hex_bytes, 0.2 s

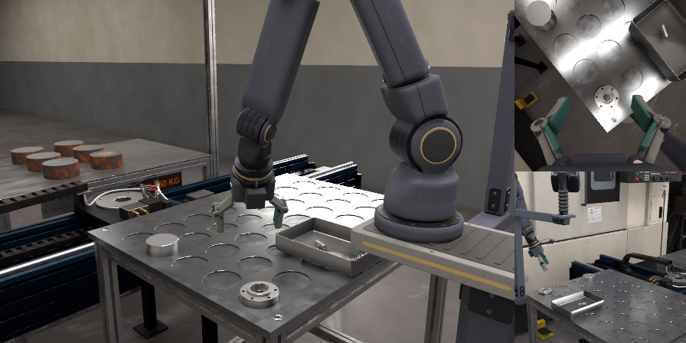R -18 312 796, -7 90 43, 99 0 17, 96. Camera 456, 0 25 97, 100 1 0

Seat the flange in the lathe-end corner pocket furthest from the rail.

done
